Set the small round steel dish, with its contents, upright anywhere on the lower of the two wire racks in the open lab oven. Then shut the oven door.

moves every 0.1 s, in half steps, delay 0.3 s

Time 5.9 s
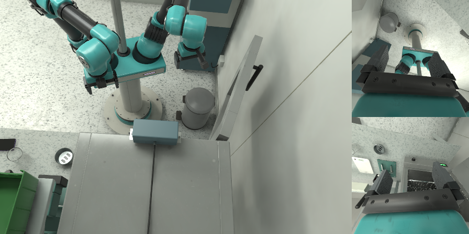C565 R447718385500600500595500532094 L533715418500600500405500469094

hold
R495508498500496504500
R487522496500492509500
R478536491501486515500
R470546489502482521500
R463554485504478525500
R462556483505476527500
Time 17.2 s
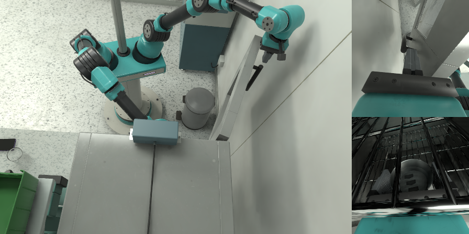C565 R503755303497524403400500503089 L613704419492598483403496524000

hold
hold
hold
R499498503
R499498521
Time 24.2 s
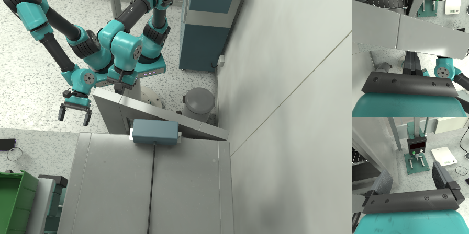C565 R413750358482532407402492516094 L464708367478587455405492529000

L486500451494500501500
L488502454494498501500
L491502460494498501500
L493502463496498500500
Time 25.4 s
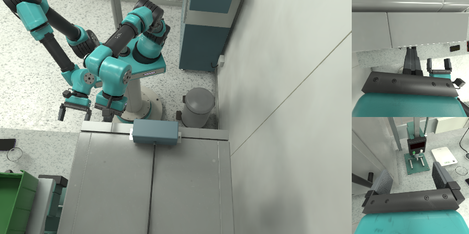C565 R413750358482532407402492516094 L458709341478581445404493528000

L512468554501502502540
L514466567500502500540
L515462573500502500540
L509466567502502499540
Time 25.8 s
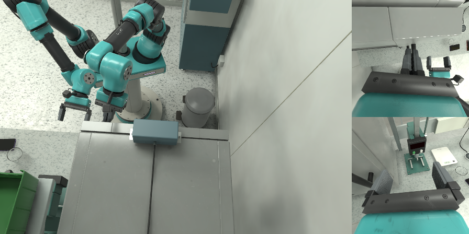C565 R413750358482532407402493516094 L458706345478581445404493529007

L508474552502500499540
L507482537500500500540
L503492519501500502540
L500496509500500500537
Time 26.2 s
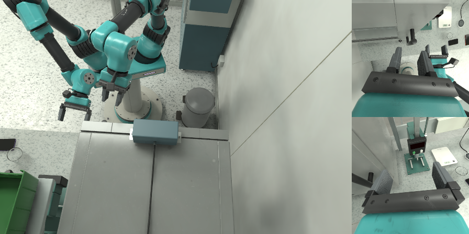C565 R413750358482532407402493516094 L461698360478581445405494530043

hold
hold
hold
hold
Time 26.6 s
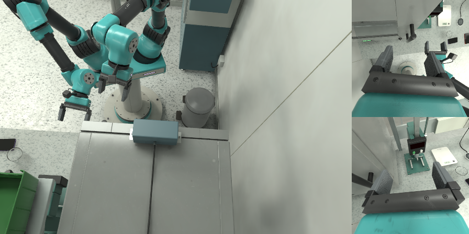C565 R413750358482532407402493516094 L462696364478581445405494529079

hold
hold
hold
hold
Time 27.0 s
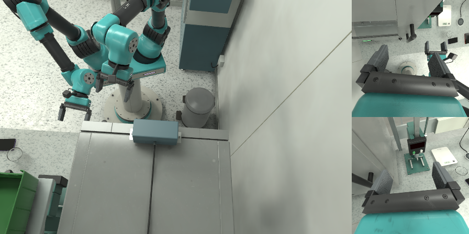C565 R413750358482532407402493516094 L462696364478581445405494529094

hold
hold
hold
hold
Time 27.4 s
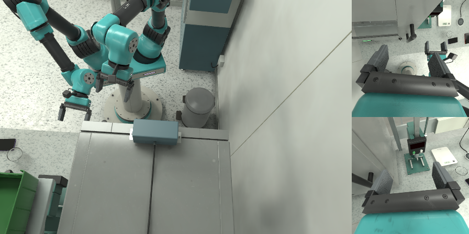C565 R413750358482532407402492516094 L462696364478581445405494529094

hold
hold
hold
hold
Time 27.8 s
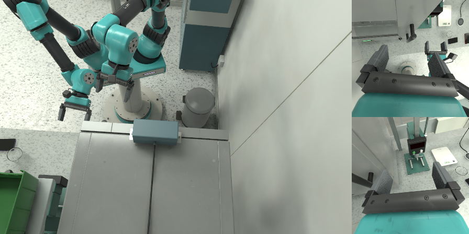C565 R413750358482532407402492516094 L462696364478581445405494529094

done
